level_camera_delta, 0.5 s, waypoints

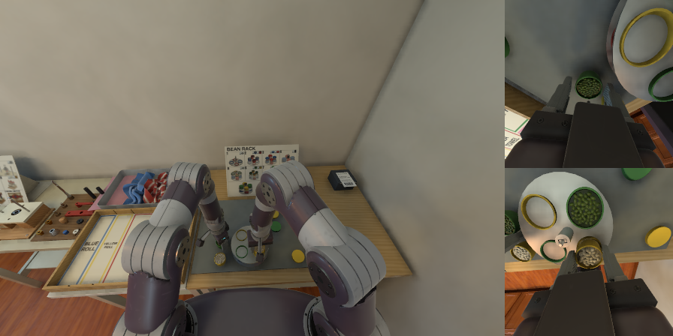R 29 765 313, 0 100 -1, 99 0 14, 48. L -146 819 366, 0 100 0, 62 0 -79, 62. Base. Camera 865, 0 69 72, 100 0 0

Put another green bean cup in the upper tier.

R500506500500500500519 L500506499500500500476 B500500500
